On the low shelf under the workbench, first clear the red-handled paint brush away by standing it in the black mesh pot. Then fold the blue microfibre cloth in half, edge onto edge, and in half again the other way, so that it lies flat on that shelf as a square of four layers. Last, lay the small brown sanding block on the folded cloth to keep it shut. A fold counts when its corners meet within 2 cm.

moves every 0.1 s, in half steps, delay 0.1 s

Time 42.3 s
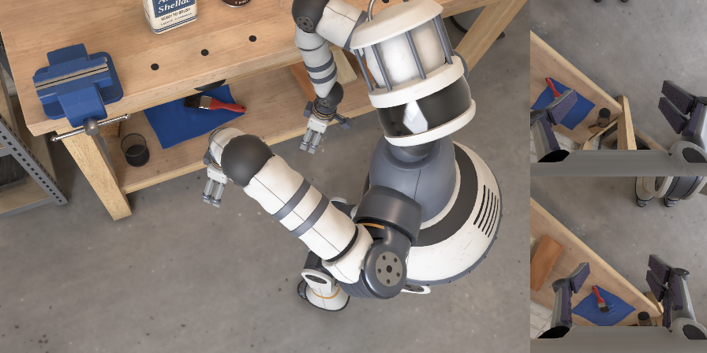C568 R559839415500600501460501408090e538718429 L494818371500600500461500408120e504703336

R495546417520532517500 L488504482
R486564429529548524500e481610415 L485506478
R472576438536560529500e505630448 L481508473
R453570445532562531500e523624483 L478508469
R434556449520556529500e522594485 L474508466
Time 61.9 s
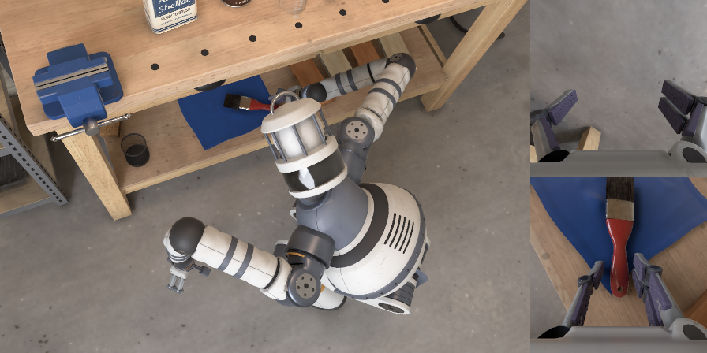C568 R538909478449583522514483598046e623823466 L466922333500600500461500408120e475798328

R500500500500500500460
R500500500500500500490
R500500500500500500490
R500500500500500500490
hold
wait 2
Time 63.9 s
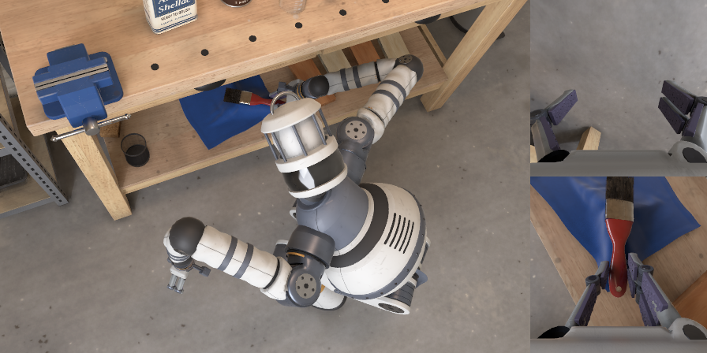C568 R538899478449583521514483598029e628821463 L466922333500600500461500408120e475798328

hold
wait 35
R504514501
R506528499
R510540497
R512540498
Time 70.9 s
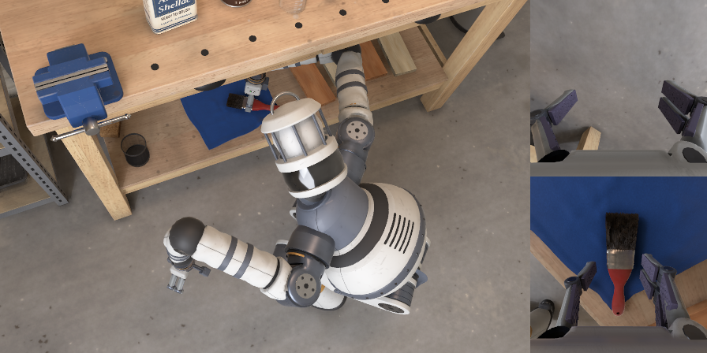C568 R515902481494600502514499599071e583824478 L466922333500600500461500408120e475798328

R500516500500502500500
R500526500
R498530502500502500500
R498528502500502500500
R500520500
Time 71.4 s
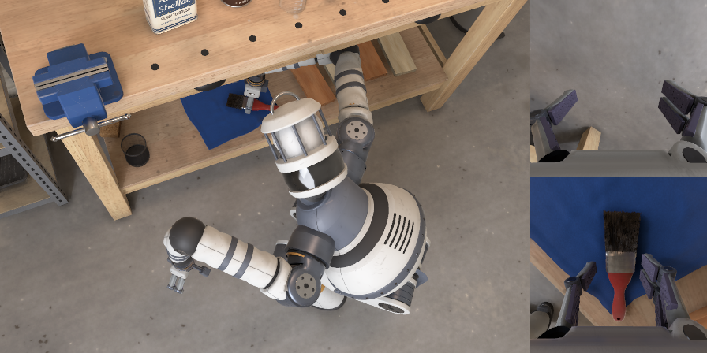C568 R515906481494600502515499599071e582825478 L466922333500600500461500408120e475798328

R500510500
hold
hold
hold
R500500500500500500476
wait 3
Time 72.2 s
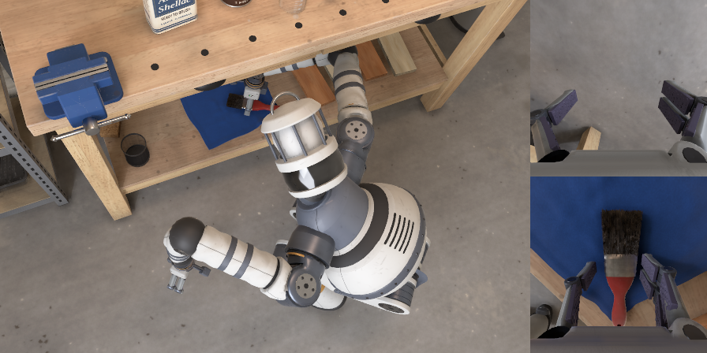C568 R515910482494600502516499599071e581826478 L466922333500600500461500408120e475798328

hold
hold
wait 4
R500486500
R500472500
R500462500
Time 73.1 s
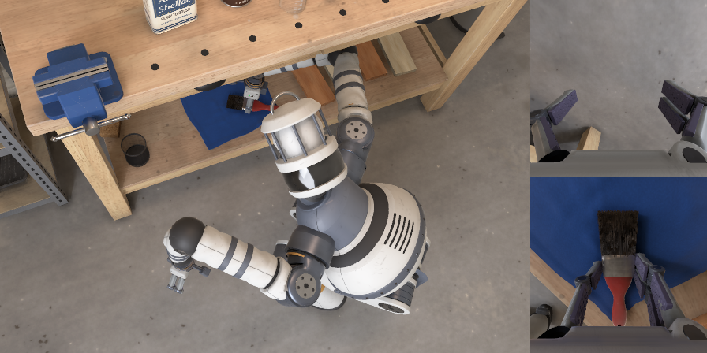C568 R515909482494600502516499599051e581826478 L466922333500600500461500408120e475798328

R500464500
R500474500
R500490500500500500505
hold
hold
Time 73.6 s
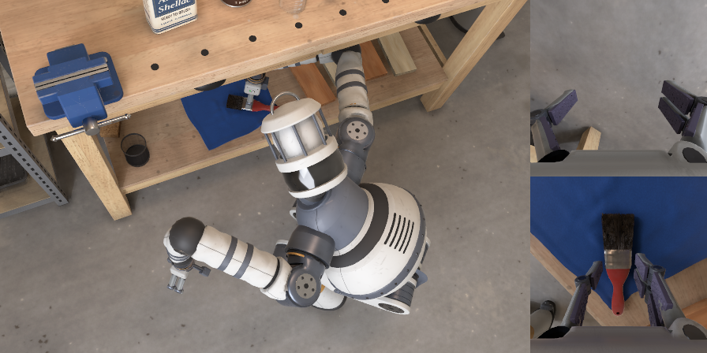C568 R515902482494600502516499599051e583824478 L466922333500600500461500408120e475798328

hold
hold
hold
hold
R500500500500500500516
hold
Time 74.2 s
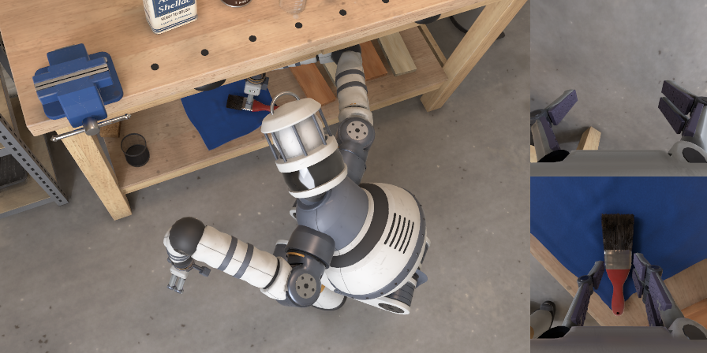C568 R515902482493600502516499599046e583824478 L466922333500600500461500408120e475798328

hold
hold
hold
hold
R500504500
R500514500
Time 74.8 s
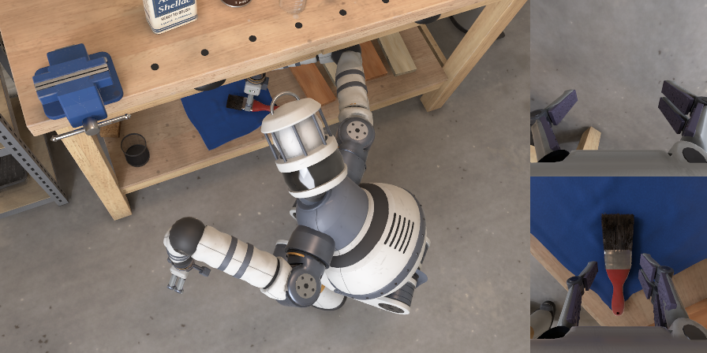C568 R515902482493600502516499599066e583824478 L466922333500600500461500408120e475798328

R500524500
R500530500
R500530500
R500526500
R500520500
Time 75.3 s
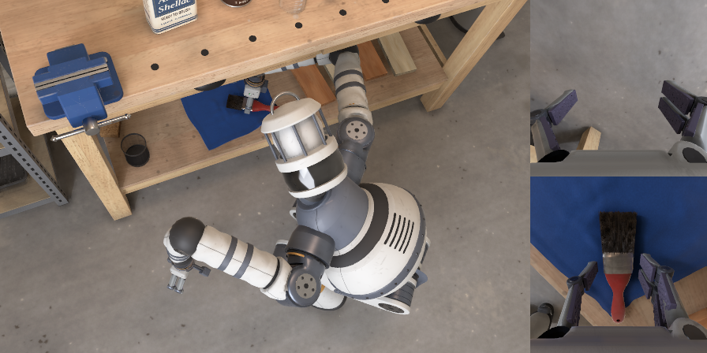C568 R515907481494600502516499599066e581825478 L466922333500600500461500408120e475798328

hold
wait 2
R500500500500500500460
R500500500500500500460
R500500500500500500460
hold
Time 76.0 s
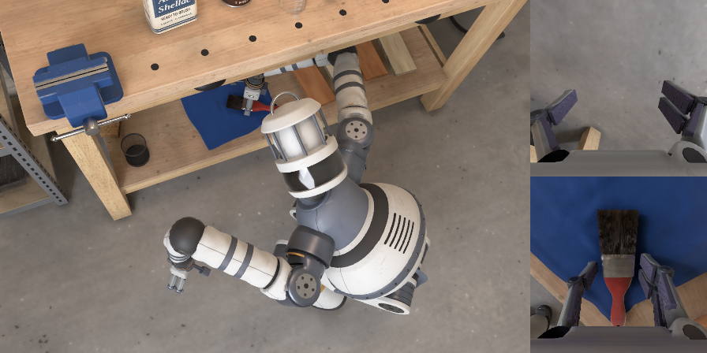C568 R515910481493600502516499599066e581826478 L466922333500600500461500408120e475798328

hold
R500500500500500500460
R500500500500500500490
R500500500500500500490
R500500500500500500490
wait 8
R500486500
R500470500
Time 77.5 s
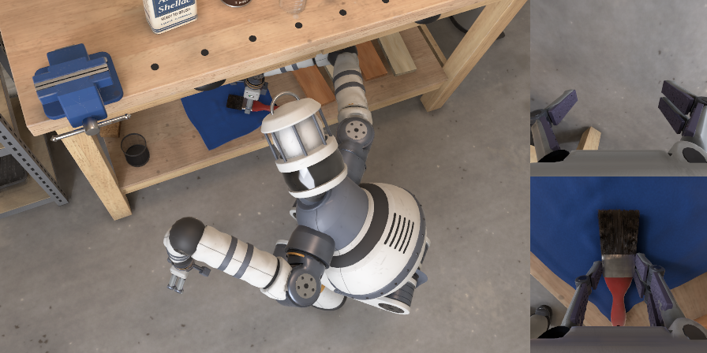C568 R515910481493600502516499599050e581826478 L466922333500600500461500408120e475798328

R500460500
R500464500
R500476500
hold
hold
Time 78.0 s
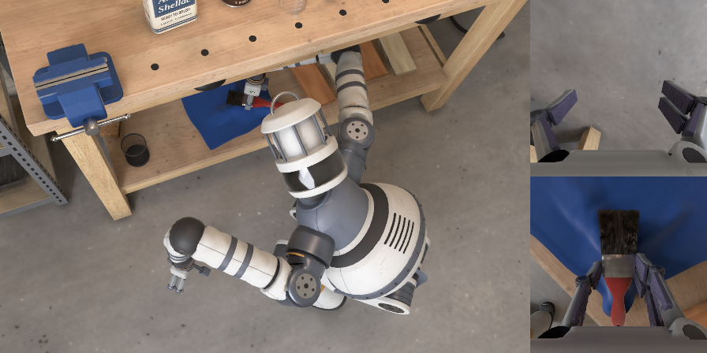C568 R515903481493600502516499599050e583824478 L466922333500600500461500408120e475798328

hold
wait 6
Le503502508
hold
hold
Le503500508
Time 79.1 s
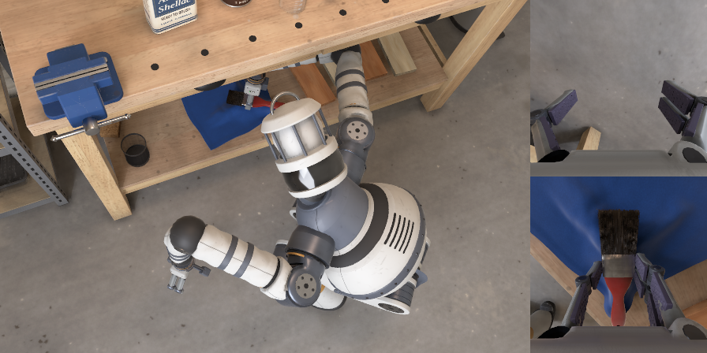C568 R515903481493600502516499599050e583824478 L466922333500600500461500408120e475798329

hold
hold
Le505498511
L500500498
Le508498517
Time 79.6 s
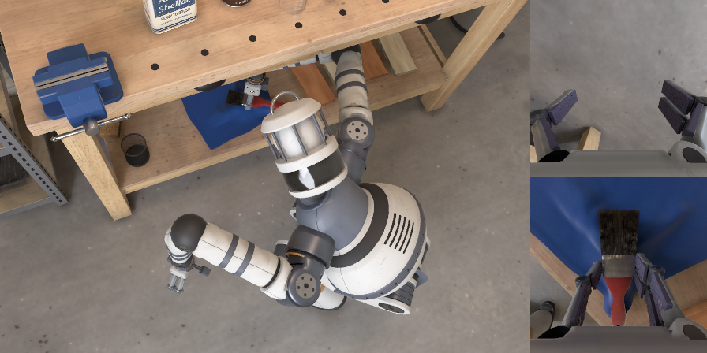C568 R515902481493600502516499599050e583824478 L466922333500600500461500408120e476798330

hold
L499500504500500500460e509500521
L504498513501504504460e503494505
L508494527503508506460e493490475
L519486551506514513500e477492432
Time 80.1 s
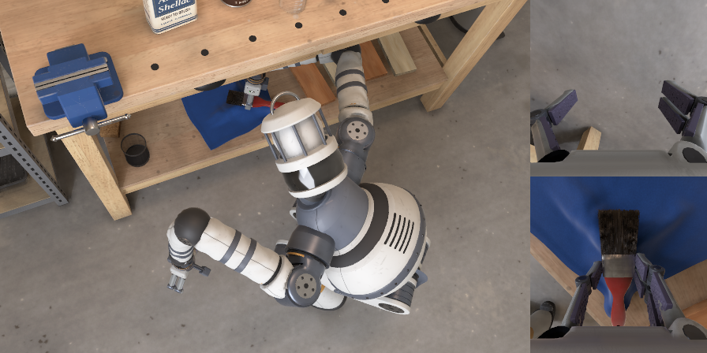C568 R515902481493600502516499599050e583824478 L466922334499600501460500408120e478798334

L526478578511520520500e473498420
L526472603519526527460e478508438
L529468611520528527460e487520474
L531468613520530527460e494520501
L533468616522530527500
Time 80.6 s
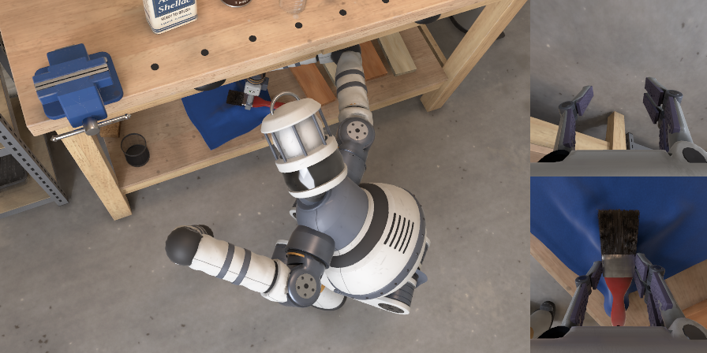C568 R515902481493600502516499599050e583824478 L472917352483598511445500417080e473798322

L535470614525530526500e499530524
L535470614525530524500e499532524
L537472614525530522500
L534474616526530520500
L532480618524530517500
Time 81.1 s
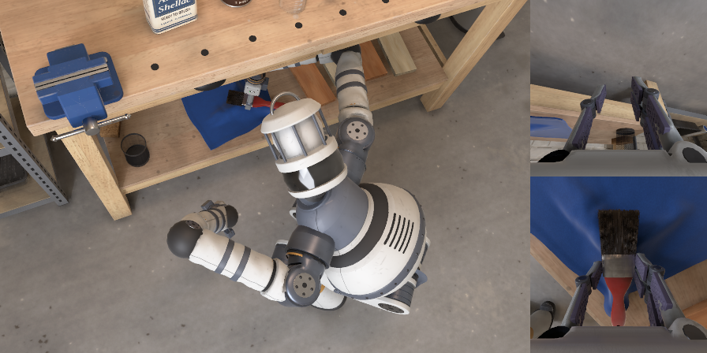C568 R515903481493600502516499599050e583824478 L480909380469589535426500433040e474803328

L528486617522528515500
L528490619520528513500
L528490619519528511500
L526492619517530510500e522530545
L526492619516530512500
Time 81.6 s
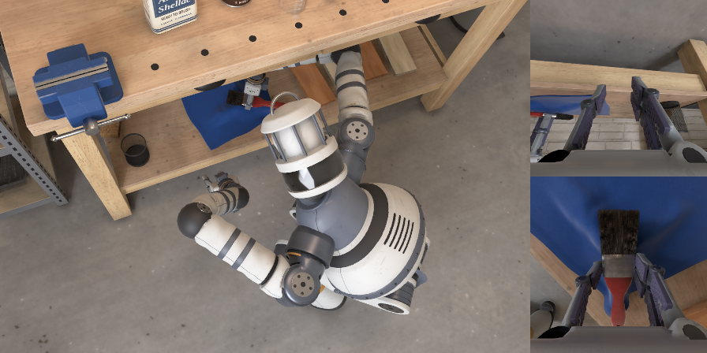C568 R515902481493600502516499599050e583824478 L487905409469576557412500452040e479809342

L524492618518530517500
L526492619517530521500e525554540
L528494617515530522500e520574529
L527496615515528524500e521580521
L522502602513526522500e527580522
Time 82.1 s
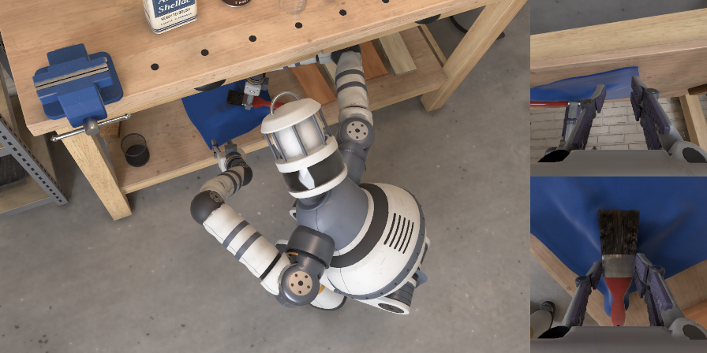C568 R515903481493600502516499599050e583824478 L493903435474565571404493472040e485820352

L516512587512522518500e531578520
L510524562507514511500e529574512
L506532541505508507500e527568508
L503530523e518554498
L504522513e514536500
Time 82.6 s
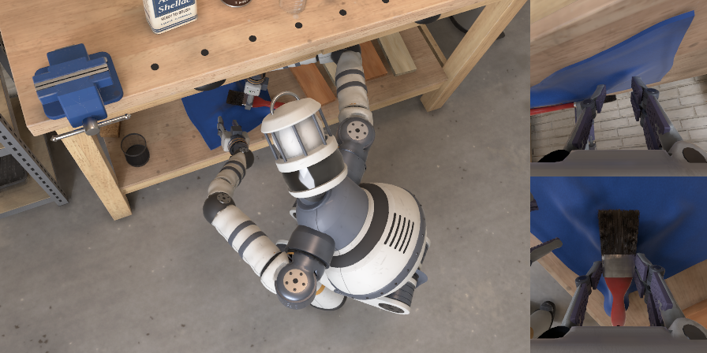C568 R515902481493600502516499599050e583824478 L497906458478555580403481487040e493837357

L503512505e506520499
Le502508498
hold
hold
hold
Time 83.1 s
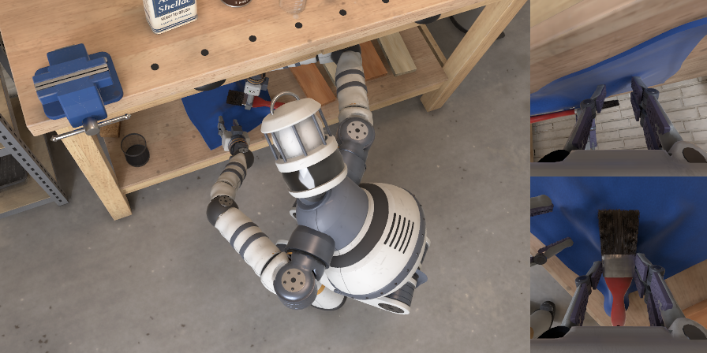C568 R515902481493600502516499599050e583824478 L497908459479555581403480488040e494842357

L500504500
L500506500
L500508500
L500510500
L500510500
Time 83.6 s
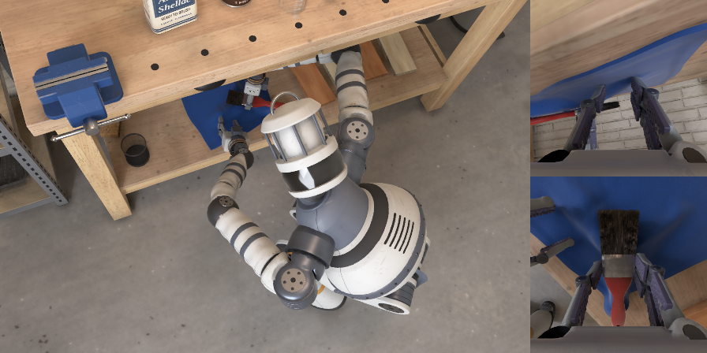C568 R515902481493600502516499599050e583824478 L497910459479554581403480488040e495843357

L500510500
L500510500
L500512500
hold
hold
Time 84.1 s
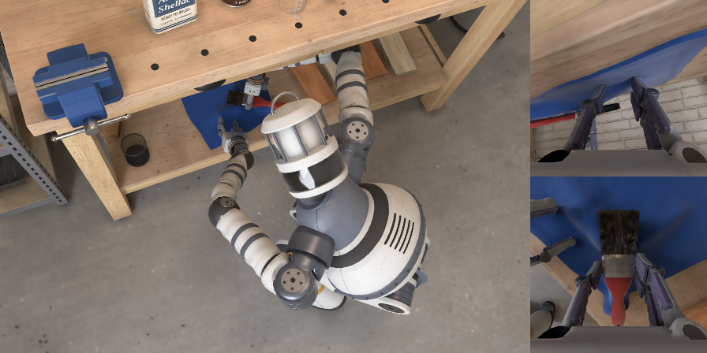C568 R515902481493600502516499599050e583824478 L497910459478554581403479488040e495844357

hold
R501498504
R505494507
R507492507 L500510500
R507494505
R507494507
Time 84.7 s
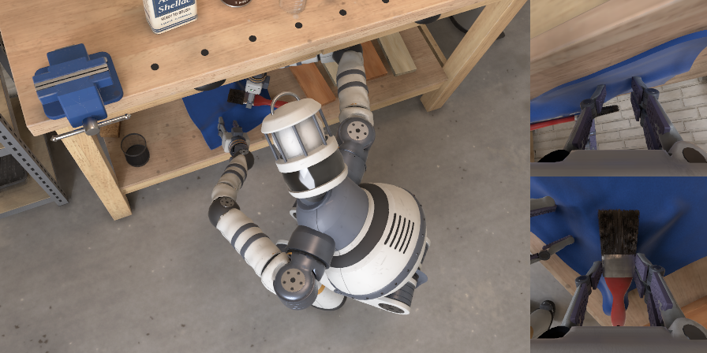C568 R516901482493600502516499599050e584823478 L497910459478554581403479488040e495844357

R507492507
R507492507
R507494507500500498500
R507494507
R509492507
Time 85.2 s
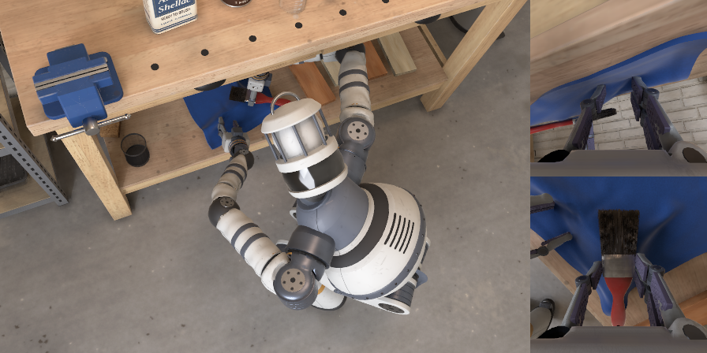C568 R517899484493600502516499599050e586823478 L497910459478554581403479488040e495844357

R509492507
R509492509
R509492509
R498502500
R497506495500500498500
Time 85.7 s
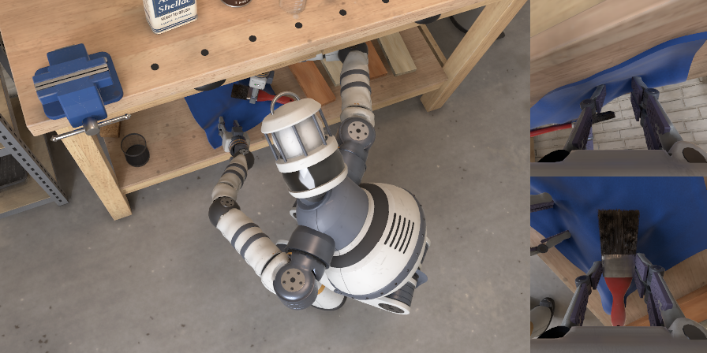C568 R519898485493600502516499599050e588822478 L497910460479554582403480488040e496844357

hold
hold
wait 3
R501500504494500499500
R503500506488500500500
R505500509482500502500
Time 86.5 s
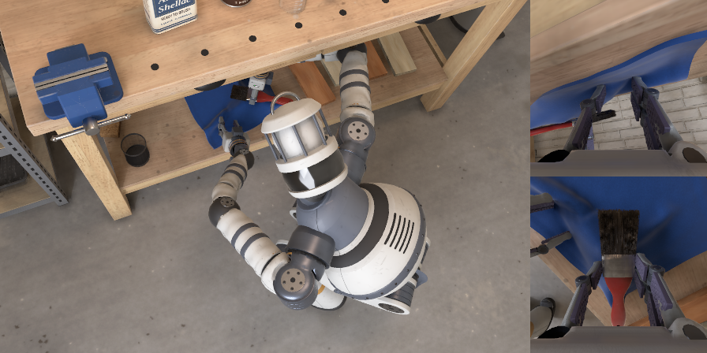C568 R518898484493600502516499599050e587823478 L497910460479554582403480488040e496844357

R507498509481498503500
R507498509481498503500
R507498509482500502500
R505498509482500502500
R507498509482500502500
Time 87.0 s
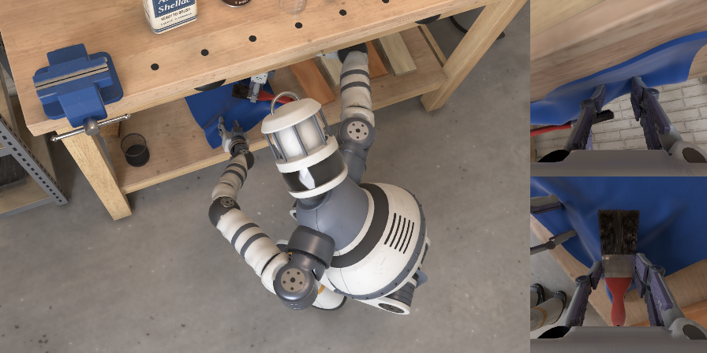C568 R520898486491598485516516597050e588823478 L497910460479554582403480488040e496844357

R507498509482500502500
R507500511482500502500
R507500509482498502500
R507500509479498503500
R503500506481500503500
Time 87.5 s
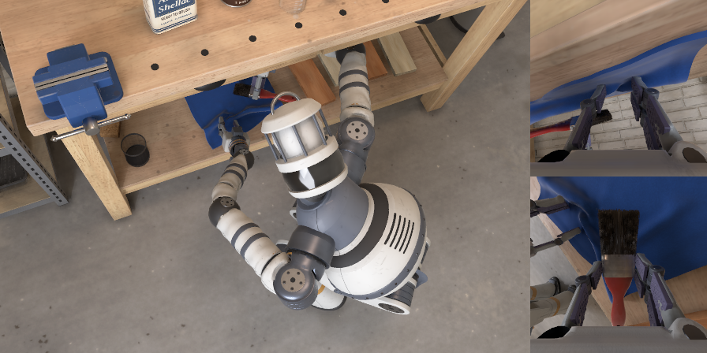C568 R521898488489595470515531594050e586824478 L497910459479554582403480488040e496844357

R503500508481500503500
R503500506482500502500
R505500509482500502500
R503502505488500502500
hold
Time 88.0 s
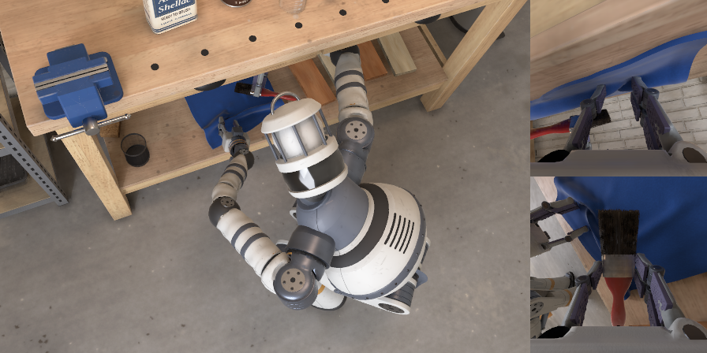C568 R522898490486588455514547587050e582826478 L497910459479554582403480488040e496844357

hold
hold
R500500502 L499508496
L501508490
L504506482
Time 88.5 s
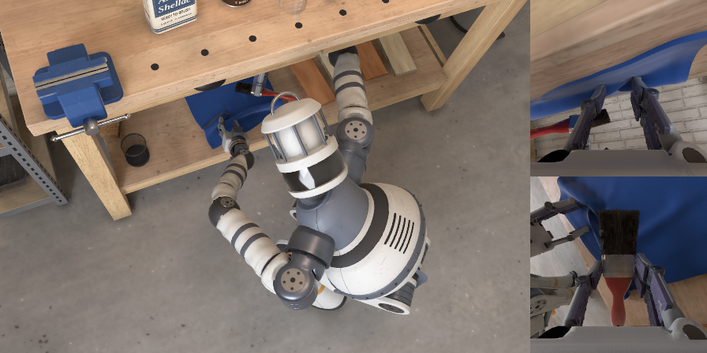C568 R522898491485587453514549586050e581827478 L497910459479554582403480488040e496844357

L507506477
L509506477
L509506479
L506506483
hold
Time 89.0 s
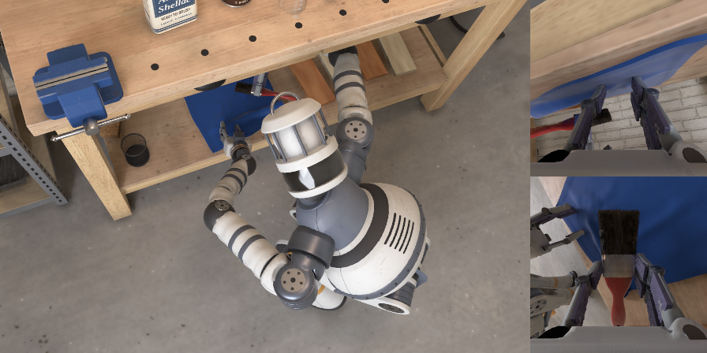C568 R522898491485587453514549586050e581827478 L499910455478554582403479488040e492843354

L503506494
hold
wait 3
Re504514499
hold
Re504522499
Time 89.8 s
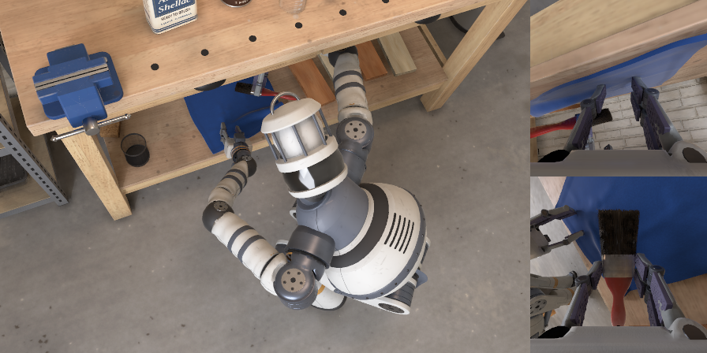C568 R522898490486587453514549586050e581827478 L499910454478554582403480488040e492843353

R498500500e506520497
Re502522498
hold
hold
hold
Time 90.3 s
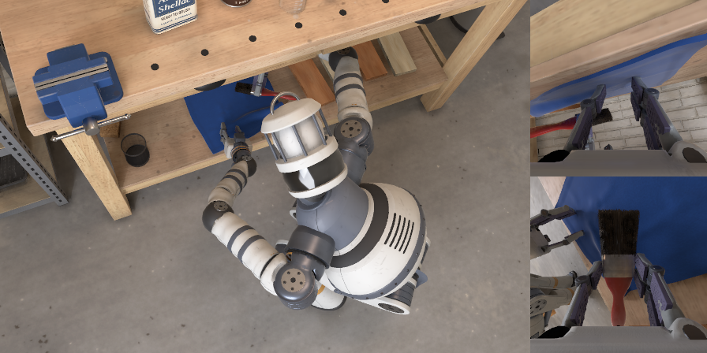C568 R522898491486587453514549586050e582832477 L499910454478554581403480488040e492843353

R498498498500504498500 L501498494
R497496495505506497500 L501488490
R493490493509512495500 L498470482
R489486488511516495500 L496452473498500498500
R486482486513522494500 L484444453499498494500
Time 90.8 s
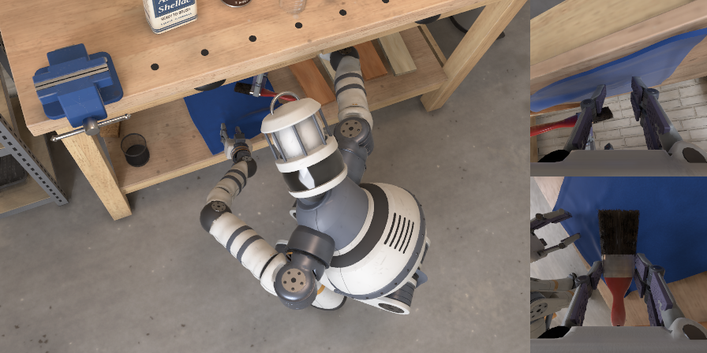C568 R522897490486589456518546587050e584831478 L499908452479554581403480488040e489841352

R484482484513524492500 L473444436499496492500e443454442
R482482481515524492500 L459450418500496488500e437458419
R479484479515522492500 L452454407502496486500
R466488471513520492500 L447456400502494486500
R451494463511518493500 L447458400500494486500
